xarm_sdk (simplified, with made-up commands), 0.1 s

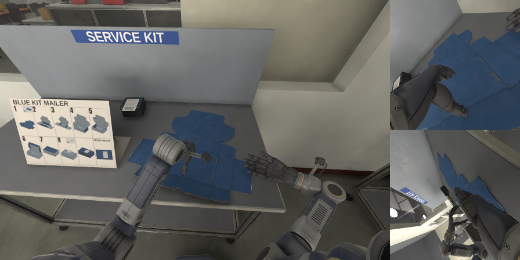R 444 -267 994, 28 78 56, 58 32 -74, 29, tips 56 103 75, 27 141 100, 4 154 102, -18 144 97, -40 121 88. L 481 6 927, -2 1 -100, -95 31 2, 95, tips 16 8 124, 21 -102 125, 4 -102 125, -12 -102 122, -27 -98 105. Base. Camera 114 -5 1475, 71 -3 -71, -5 -100 0
right.set_servo_cartesian([443.7, -267.1, 994.4, -53.2, -21.6, -34.9])
right.set_gripper_position(258)
right.move_thumb(55.5, 103.2, 75.4)
right.move_index(26.7, 141.1, 100.1)
right.move_middle(4.0, 153.6, 102.3)
right.move_ring(-17.9, 144.5, 97.2)
right.move_little(-39.7, 121.1, 87.7)
left.set_servo_cartesian([481.1, 6.2, 927.4, 178.8, 0.2, -108.3])
left.set_gripper_position(841)
left.move_thumb(15.6, 8.1, 123.9)
left.move_index(21.2, -101.6, 125.0)
left.move_middle(4.1, -102.1, 125.1)
left.move_ring(-12.3, -102.2, 121.7)
left.move_little(-27.1, -98.5, 105.3)
base.move(0.0, 0.0, 0.0)

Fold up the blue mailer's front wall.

right.set_gripper_position(254)
right.move_thumb(55.1, 104.0, 74.3)
right.move_index(27.2, 143.9, 96.4)
right.move_middle(4.1, 152.9, 102.7)
right.move_ring(-18.1, 144.6, 97.0)
right.move_little(-39.7, 120.1, 88.7)
left.set_servo_cartesian([480.2, 6.5, 909.8, 179.4, -0.1, -108.8])
left.set_gripper_position(692)
left.move_thumb(14.6, 0.1, 123.9)
left.move_index(21.2, -94.6, 125.0)
left.move_middle(4.1, -90.1, 125.1)
left.move_ring(-12.3, -90.2, 121.7)
left.move_little(-27.1, -92.5, 108.3)
base.move(-0.2, 0.2, 0.0)
